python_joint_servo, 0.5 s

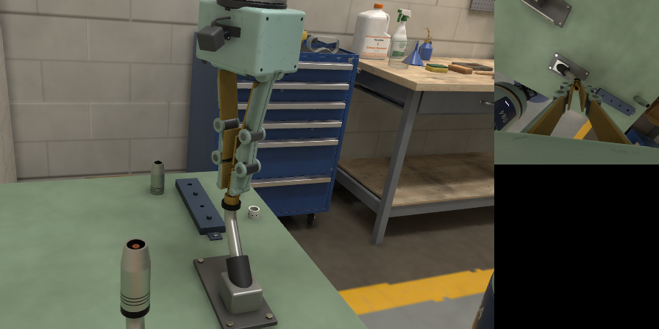R joints -9 24 136 -1 20 123, 528 82 181, 0 0 -100, 92 -39 0, 15. Torso joints 162. Camera 295 646 461, 33 -86 -39, -91 -39 11
arm.servo_j([-0.164, 0.416, 2.381, -0.009, 0.347, 2.142])
arm.gripper.move(0.015)
torso.move(0.162)

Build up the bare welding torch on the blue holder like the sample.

arm.servo_j([-0.162, 0.416, 2.379, 0.001, 0.350, 2.902])
arm.gripper.move(0.025)
